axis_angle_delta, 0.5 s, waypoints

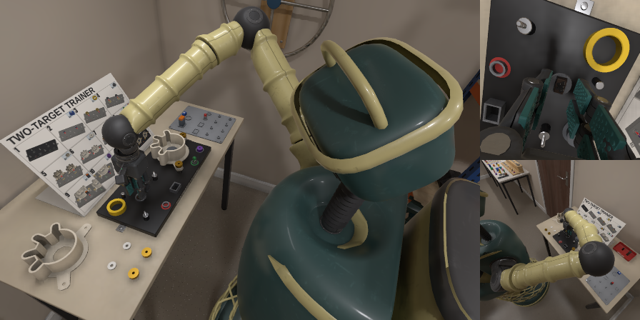R 591 23 71, 0 0 -100, 97 22 0, 32. Base. Camera 101 324 737, 31 -64 -70, -85 -51 9

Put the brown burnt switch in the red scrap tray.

position: 0.0 0.1 -2.5; gripper: 2.9
base: 0.0 0.0 0.0
